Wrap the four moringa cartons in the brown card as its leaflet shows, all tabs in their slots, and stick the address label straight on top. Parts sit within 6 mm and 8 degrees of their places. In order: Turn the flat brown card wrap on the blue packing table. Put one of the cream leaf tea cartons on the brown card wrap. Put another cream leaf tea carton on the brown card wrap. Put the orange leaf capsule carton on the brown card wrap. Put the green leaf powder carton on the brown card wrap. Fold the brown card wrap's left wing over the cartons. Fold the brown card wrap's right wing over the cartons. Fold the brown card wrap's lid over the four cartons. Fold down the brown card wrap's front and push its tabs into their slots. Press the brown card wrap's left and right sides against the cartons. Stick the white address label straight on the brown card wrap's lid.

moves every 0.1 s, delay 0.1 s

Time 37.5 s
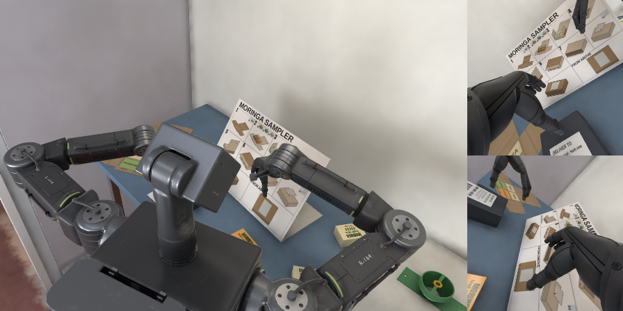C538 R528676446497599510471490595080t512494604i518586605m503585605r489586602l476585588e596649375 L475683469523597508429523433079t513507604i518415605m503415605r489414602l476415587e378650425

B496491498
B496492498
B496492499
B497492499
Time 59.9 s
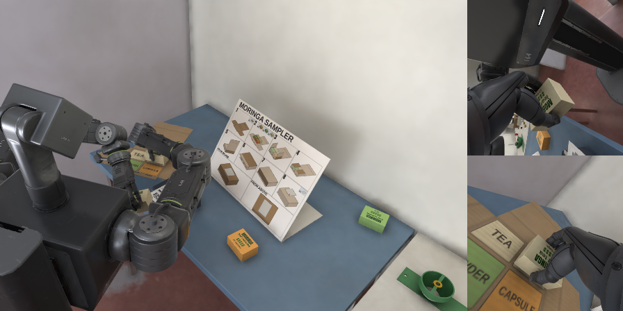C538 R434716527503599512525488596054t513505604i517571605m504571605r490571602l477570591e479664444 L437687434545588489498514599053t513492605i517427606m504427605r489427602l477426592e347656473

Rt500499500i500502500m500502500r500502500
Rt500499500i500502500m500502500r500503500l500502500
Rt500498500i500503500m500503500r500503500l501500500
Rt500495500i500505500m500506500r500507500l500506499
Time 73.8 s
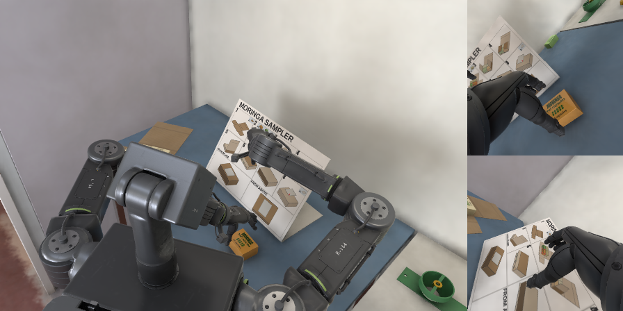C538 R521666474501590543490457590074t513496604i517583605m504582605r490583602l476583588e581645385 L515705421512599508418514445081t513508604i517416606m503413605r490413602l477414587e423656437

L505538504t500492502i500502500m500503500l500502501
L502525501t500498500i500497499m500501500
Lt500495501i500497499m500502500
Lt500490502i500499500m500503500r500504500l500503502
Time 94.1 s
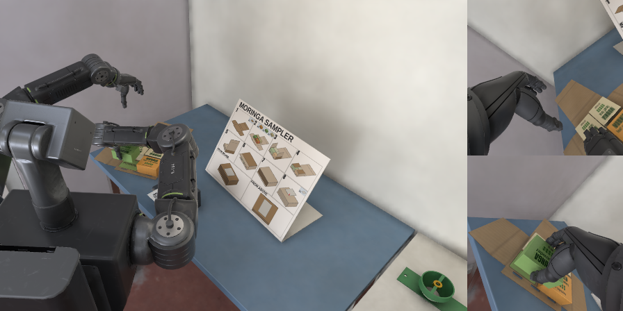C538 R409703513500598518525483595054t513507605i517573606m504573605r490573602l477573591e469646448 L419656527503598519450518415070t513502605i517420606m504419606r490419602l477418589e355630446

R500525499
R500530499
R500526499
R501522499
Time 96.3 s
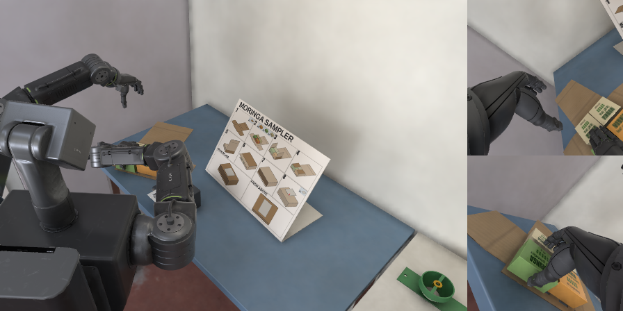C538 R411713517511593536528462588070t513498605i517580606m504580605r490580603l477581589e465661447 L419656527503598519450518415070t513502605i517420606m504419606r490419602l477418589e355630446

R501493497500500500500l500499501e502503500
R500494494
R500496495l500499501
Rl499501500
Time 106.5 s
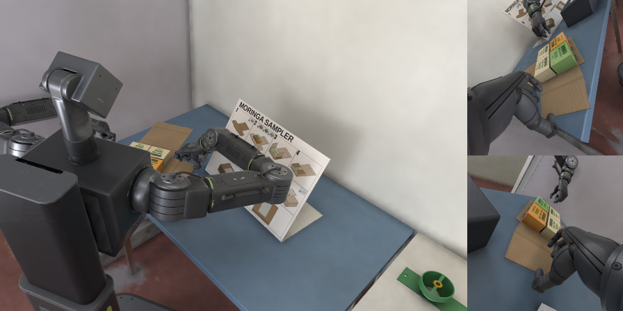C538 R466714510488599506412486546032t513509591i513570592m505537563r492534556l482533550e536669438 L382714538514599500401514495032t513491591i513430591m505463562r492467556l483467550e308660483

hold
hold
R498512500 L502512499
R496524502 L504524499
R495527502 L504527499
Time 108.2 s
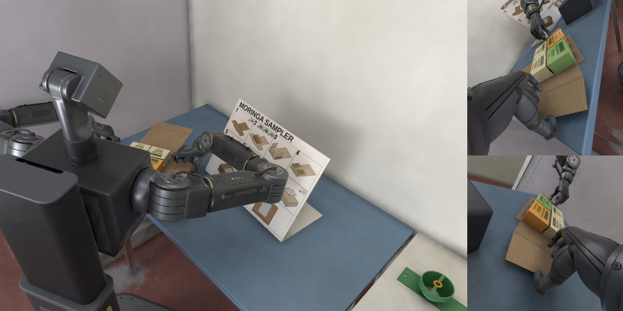C538 R461717512488599506412487546035t512506592i513570592m505537563r492534556l482533550e533670442 L386716537513599500401513497035t511494592i513430591m505463562r492467556l483467550e309660485

R483479504e494489513 L517480494500504499500t504495498
R486487503t501506498 L514487495
L509495496t503496499
R496500500t501504499
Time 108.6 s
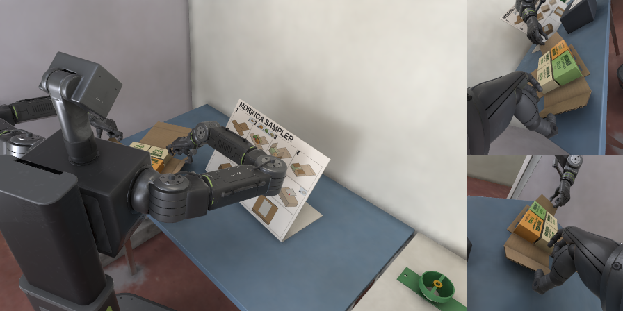C538 R457710513488599506412487546032t513509591i513570592m505537563r492534556l482533550e532667446 L391710535513599500401513500031t513490591i513430591m505463562r492467556l483467550e310659486

hold
hold
Rt501501500 Lt503500500
Rt501500500
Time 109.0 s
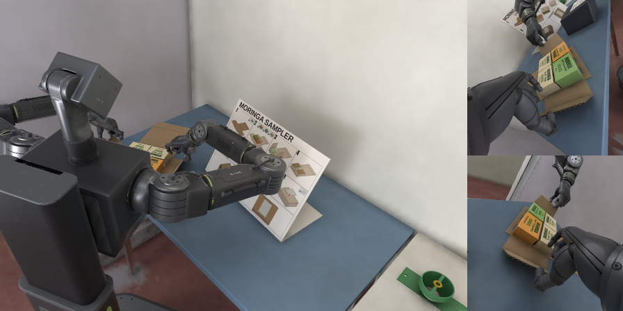C538 R457709513488599506412487546030t513511590i513570592m505537563r492534556l482533550e532667446 L391709535514599500401514501030t513489590i513430591m505463562r492467556l483467550e310659486

R504502498t501499500 L496502501500499500500t502501500
R515499495 L486500504500496500500t502502500
R520506487 L481507512500495500500
R518521474t500499500 L482521522t500502500
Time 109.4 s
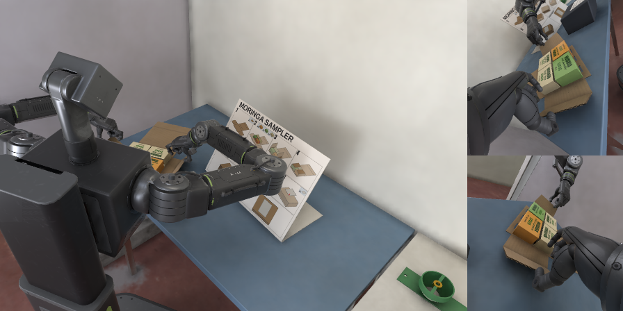C538 R459710513488599506412487546031t513511591i513570592m505537563r492534556l482533550e534667443 L389710537513599500401513498031t515490591i513430591m505463562r492467556l483467550e309659485

R509532468t499498500 L491531525t498501500
R499533472 L502533523
R490524481 L511524514
R484512491 L516511504501501500500
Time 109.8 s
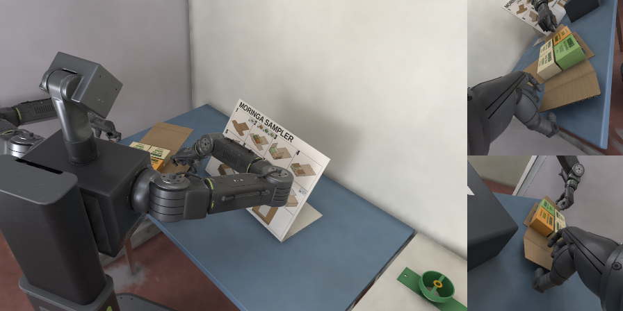C538 R462719503488599506412486546032t513509591i513570592m505537563r492534556l482533550e536672436 L386719545514599500401514496032t513491591i513430591m505463562r492467556l483467550e314664489

R482498498 L518496497501502500500
R484483502 L517481495501503500500
R484473503e495487515 L516472494500503500500
R483469504 L517468494500504500500
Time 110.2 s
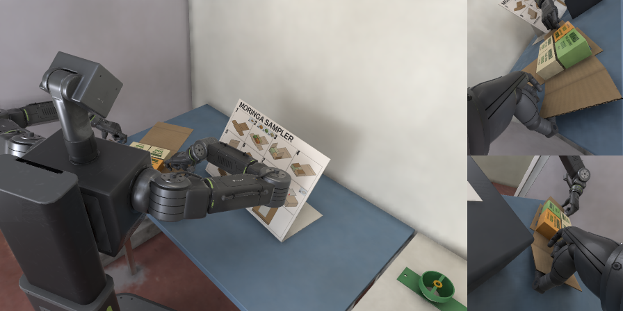C538 R456718503488599506412486546032t513509591i513570592m505537563r492534556l482533550e535671439 L392718544514599500401514499032t513491591i513430591m505463562r492467556l483467550e316664491

R480469504t500499501i500501501 L520469492500505499500t500501501i500499501
R477471505501500501500t501499501 L524472492500505499500t501501501e508493510
R474473506501500502500t500497503i500502503 L527475490500506498500t500503503i500498503
R472477507502500503500t501497503 L529477490500506497500
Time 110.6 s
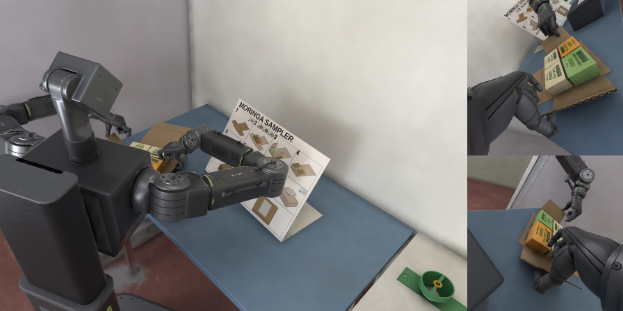C538 R449708505487599506412486546034t513508592i513571592m505537563r492534556l482533550e532667446 L399708542514599499401514504033t513492592i513429592m505463562r492467556l483467550e318661494

R470480508502500503500t500496504i499503503 L530480489500506496500t500504504i500497504
R468484508502500504500i500502502 L532484489500506495500t501504503
R467488508502500505500t500495505i500503504 L533489488499505495500t500506505i500497504
R466493509503500506500t500496505 L535494488499503494500t500504505
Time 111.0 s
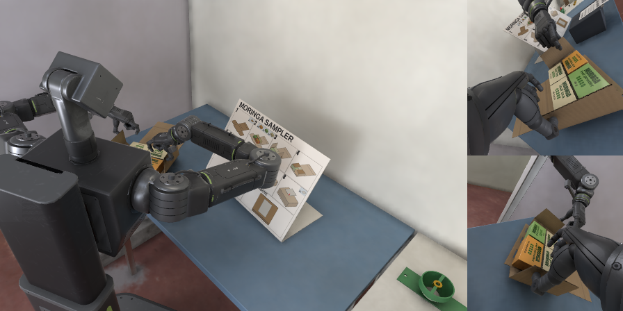C538 R439701509484598508413482546041t513503596i513574596m505537563r492534556l482533550e526666453 L409701538519598498402519511041t513498596i513426597m505463562r492467556l483467550e322662498

R467501508503500505500t500496505i500504505 L534501489500502494500t500504506i500496505
R468510508503500504500t499499504 L532509490500501495500t499500504e514507510
R473517506502500503500t499500503i500504505 L528516492t500500503i500496505
R478521505t500503503 L523521493500500498500t501497502
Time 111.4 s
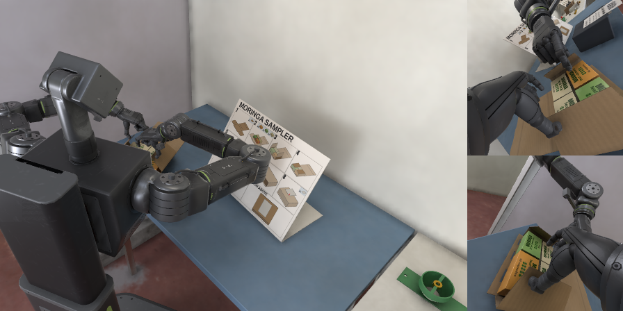C538 R427702512479597511414476545048t512497602i513579602m505537563r492534556l482533550e519670459 L420702534524597496404524513048t512503602i513421602m505463562r492467556l483467550e327664501

R485519502503499499500 L516519495
R491514500506498493500t501503501 Lt501497501
R495508497508496489500t501503500e491492509
R496507496510495486500t500502500 L501502498
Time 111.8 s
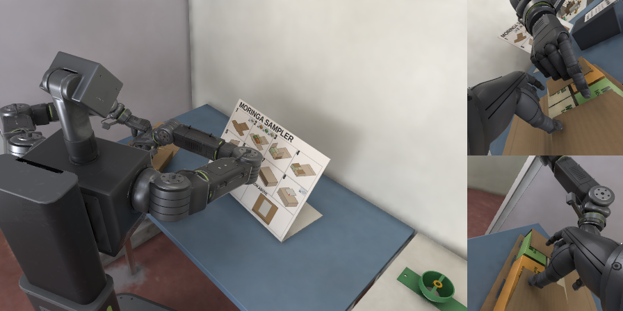C538 R422708514482597514412478543048t513499604i513581605m505537563r492534556l482533550e515671462 L425708533525597496404525513048t513501604i513419605m505463562r492467556l483467550e329666502

R497507496510495485500
R498507497510495485500t501501500
R498508497510495485500 Lt502499500
R498508497510494485500
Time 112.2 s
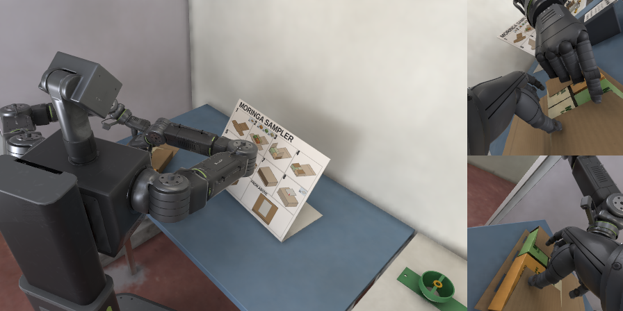C538 R421709513499597524407490536048t513499604i513581605m505537563r492534556l482533550e512667466 L425708533525597497404525513048t512501604i513419605m505463562r492467556l483467550e329666502

R499508497510495488500 L501494507500497501500
R500506498508497492500t499500501 L500478519500493504500
R501505499507499496500 L501472529500487506500t500498498i500503498
R502505499506499498500 L502478531499482508500t500492501i500510501m500500499r500500499l500500499
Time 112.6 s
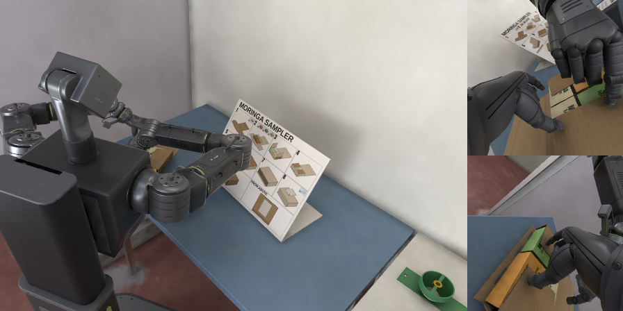C538 R421710512511594533405500531049t513498604i512581604m505537563r492534556l482533550e509665468 L425704536523597498403523509047t514500604i513419605m505463562r492467556l483467550e331663504

R503505499506499499500 L503491533498479508500t499501499i500501498m500500501
R503505499506500499500t500501500 L503500536497478509500t500500495i500501495m500500501
R502505500506500499500 L503505540498477509500t500500493i500500493e522489514
R502506500506500499500i501498501 L503507543498477509500t500498493i500502494r500500501e523489513
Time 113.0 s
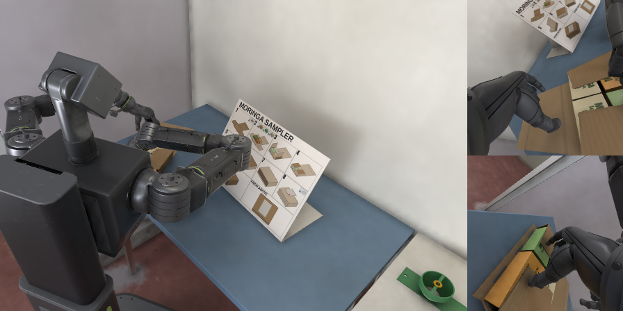C538 R421711512513591540405500530049t511498604i512582604m505537563r492534556l482533550e509666468 L426701548513599499402513485042t513498601i513424601m505463563r492467555l482467550e337660507

R502506500506500499500 L503508544498477509500t499495494i500503495m500500499
R503506500506500499500t502501500 L503508544498477508500t500490499i501510499m500500498r500499499
R503506501505500498500 L504509541498477509500t500498498i500501498m500500499r500499500l500500501
R503506501505500498500t503502500i502498500 L504510537499477509500t500498499i500501500
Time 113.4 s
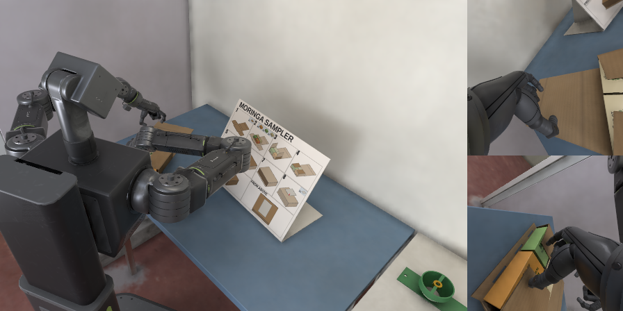C538 R421711512515587546405500530050t511497604i512582605m505537563r492534556l482533550e509668467 L427704563503600498409502460031t513491595i513431596m505463562r492466555l482467550e347657512

R502507501505500498500i502497500 L507512537499476508500t501490498i501510497m500500499r500500499l500499499
R502507500506500498500t503502500 L509518541500476505500t500502498i500499497m500500501r500501500l500499500
R502507500506500499500t504502500 L512524543500476502500t500500499i500500499
R502507501505500499500 L514529542501475501500t499505498i499495498r500500501l500500501
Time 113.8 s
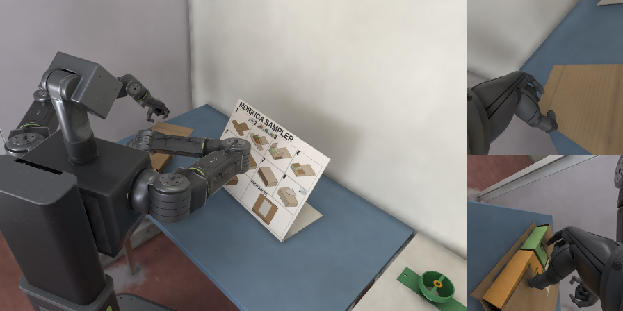C538 R421711512517584552405500530050t511497604i512583604m505537563r492534556l482533550e509669467 L430709576496600496423494436027t513488593i514434593m505463562r492466555l482467550e360658515

R502507501504500499500i503495501 L512525532501479501500i499498498
Rt506502501i503495502 L508516519
Lt500501499
Ri503494502
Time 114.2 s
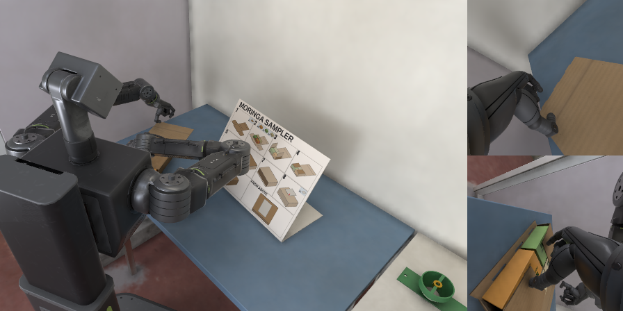C538 R421711512518581556405500530050t511497604i512582604m505537563r492534556l482533550e508670467 L434716586497600495438494422031t512491592i513431592m505463563r492466556l482467550e372661515

Rt507503500
Ri504494501
Rt508503500
Rt508503500
L500500500
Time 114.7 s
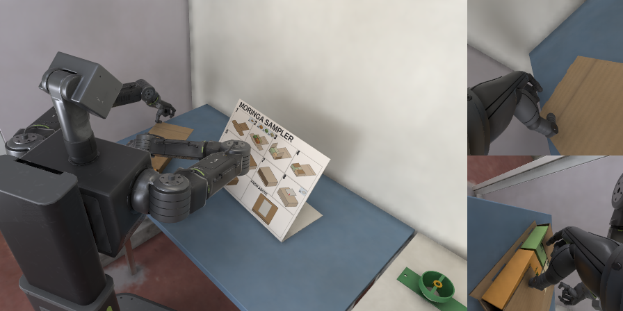C538 R421711512518581556405500530050t511498603i512582604m505537563r492534556l482533550e508670467 L434716586497600496439494421032t513491591i513430591m505463563r492466556l482467550e372661515

Rt509503501i504493502 L500501501
hold
Ri504492502
Rt509504500
Ri504493501
